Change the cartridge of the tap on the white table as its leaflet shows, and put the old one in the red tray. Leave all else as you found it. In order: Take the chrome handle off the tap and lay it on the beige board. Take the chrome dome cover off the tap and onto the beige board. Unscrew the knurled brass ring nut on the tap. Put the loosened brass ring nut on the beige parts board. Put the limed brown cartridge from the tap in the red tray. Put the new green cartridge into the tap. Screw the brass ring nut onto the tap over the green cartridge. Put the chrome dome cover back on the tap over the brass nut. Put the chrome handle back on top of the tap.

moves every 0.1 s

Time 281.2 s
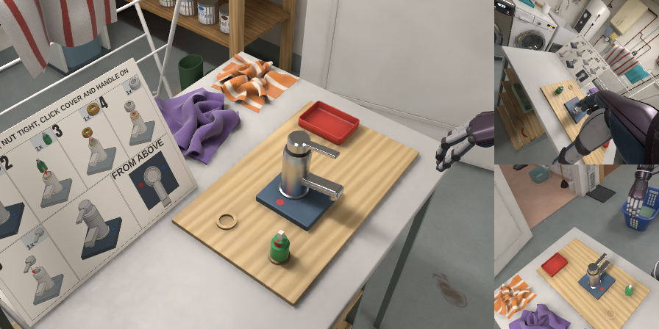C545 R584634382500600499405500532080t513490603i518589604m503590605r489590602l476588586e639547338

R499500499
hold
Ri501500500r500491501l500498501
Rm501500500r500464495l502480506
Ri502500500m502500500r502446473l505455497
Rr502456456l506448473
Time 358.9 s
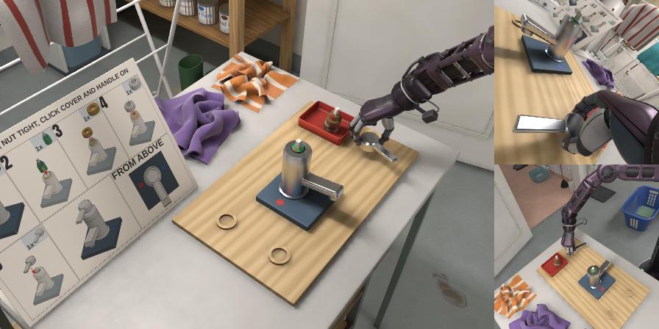C545 R567690461500600500401500511036t513515604i520564605m505564605r492534551l482533546e607600414

R476462480500492500500r500500498l500501498
R470460476500491500500
R468461475500491500500
R466461474500491500500t502526493r500501499l500501499
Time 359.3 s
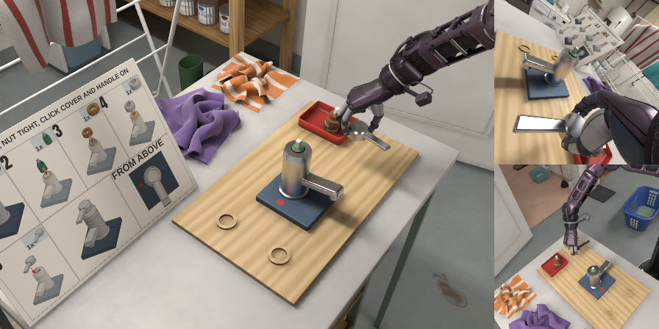C545 R556674453500600500400500500036t513515604i520563605m505564605r492534549l482534544e603586411

R464463474499491500500
R463464473499491500500
R463467472500491500500
R463468471500491500500r500501499l500501499
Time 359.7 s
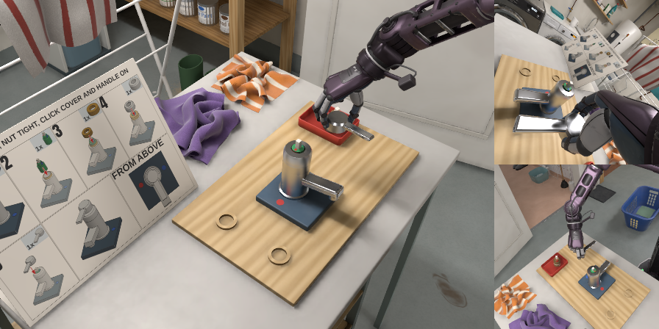C545 R542661443501600500401501488036t513515604i520563605m505564605r492535548l482535544e596574406

R463471472500491500500
R466476474499492501500
R471483477499493501500
R478491482500495501500
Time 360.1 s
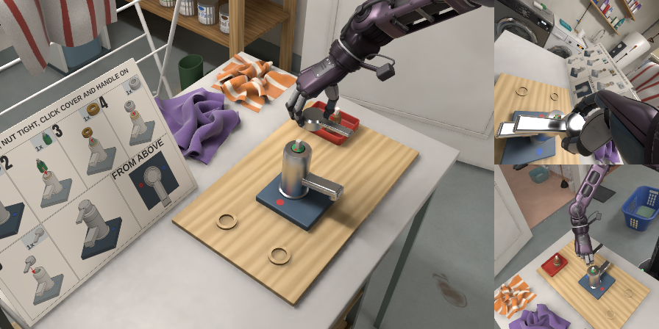C545 R528651433501600500403500477036t513515604i520563605m505564605r492535547l482535543e589568402

R484497487500496500500
R490506491
R495513495500499500500
R499516498
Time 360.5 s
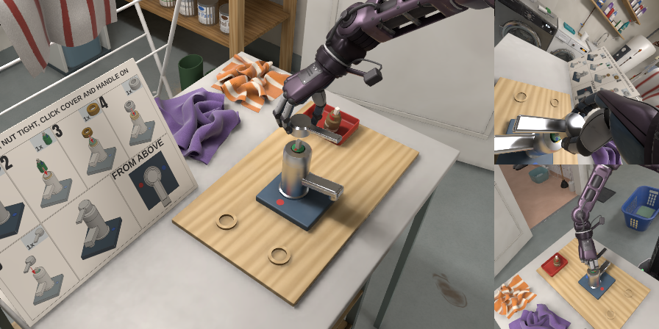C545 R523653429501600500404501473036t513515604i520563605m505564605r492535547l482535543e585569402

R501513499
R501507499
hold
hold
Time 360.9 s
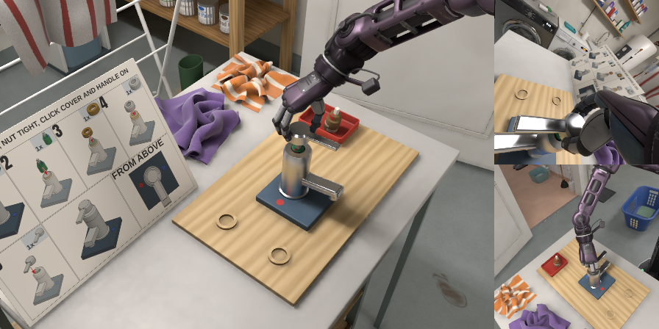C545 R523657429501600500404501473036t513515604i520563605m505564605r492535547l482535543e585572403

hold
hold
R501503499499500500500
R501506499498500499500
R501510499
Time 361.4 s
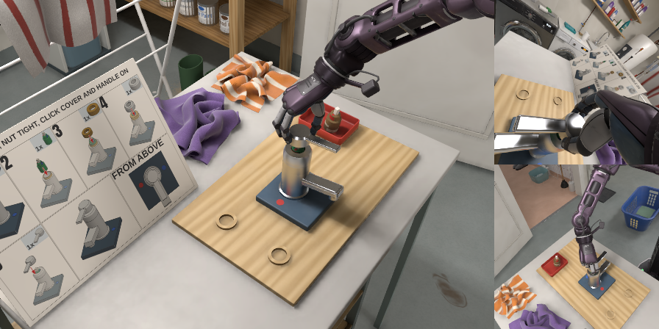C545 R523659429501600498404501473036t513515604i520563605m505564605r492535547l482535543e585573404

R500511499
R501511498
R501509498
R501505498
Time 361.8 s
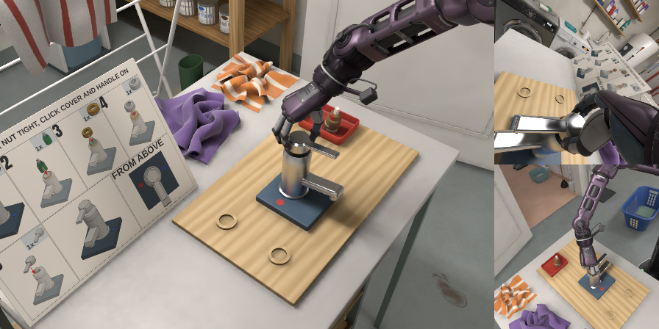C545 R523663429501600498404501473036t512515604i520563605m505564605r492535547l482535543e584576405

R501503499
hold
hold
R501500499
R500498499
